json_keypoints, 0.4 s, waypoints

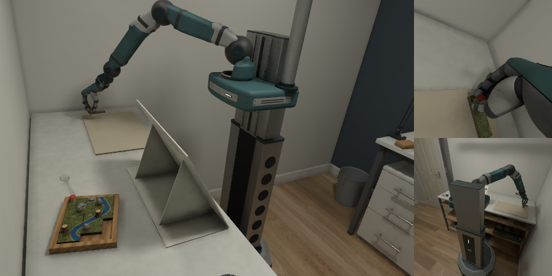R 568 -453 65, 0 0 -100, 73 -68 0, 6, tips 15 33 124, 21 55 125, 4 55 125. Base. Camera 758 982 584, -47 -78 -42, -87 48 10
{"arm": {"points": [567.6, -452.5, 184.9, 558.5, -443.5, 64.8, 577.8, -461.6, 64.9], "thumb": [14.5, 33.4, 124.2], "index": [21.3, 54.7, 125.4], "middle": [4.3, 55.0, 125.3]}, "base": [0.0, 0.0, 0.000]}

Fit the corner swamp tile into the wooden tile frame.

{"arm": {"points": [569.0, -447.7, 192.8, 562.0, -440.8, 72.7, 576.6, -454.5, 72.8], "thumb": [15.7, 42.3, 121.7], "index": [20.7, 49.6, 123.6], "middle": [3.9, 52.2, 124.1]}, "base": [0.1, 0.0, 0.000]}
